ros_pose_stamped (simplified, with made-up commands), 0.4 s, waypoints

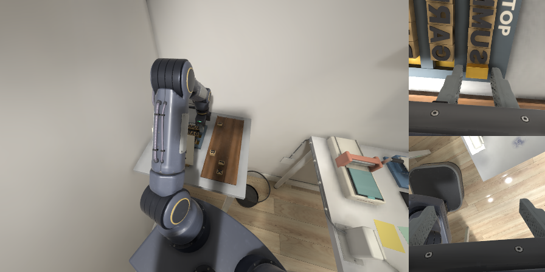R 296 -419 1235, 0 0 -100, 0 -100 0, 110. L 483 385 841, 0 0 -100, 93 37 0, 36. Base. Head 36 52. Camera 33 44 1483, 50 36 -79, 59 -81 0
right_pose: {position: {x: 0.2963, y: -0.4195, z: 1.2346}, orientation: {x: -1.000, y: 0.000, z: 0.001, w: 0.001}}
right_gripper: {position: 0.1100}
left_pose: {position: {x: 0.4826, y: 0.3847, z: 0.8412}, orientation: {x: 0.559, y: 0.829, z: -0.002, w: 0.001}}
left_gripper: {position: 0.0362}
base: {forward: 0.0000, left: 0.0000, turn_left: 0.000}
head: {pan: 0.630, tilt: 0.907}

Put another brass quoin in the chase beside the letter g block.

right_pose: {position: {x: 0.2963, y: -0.4195, z: 1.2345}, orientation: {x: -1.000, y: 0.000, z: 0.001, w: 0.001}}
left_pose: {position: {x: 0.4814, y: 0.3962, z: 0.8645}, orientation: {x: 0.545, y: 0.839, z: -0.002, w: 0.001}}
base: {forward: 0.0001, left: 0.0000, turn_left: 0.000}
head: {pan: 0.628, tilt: 0.907}
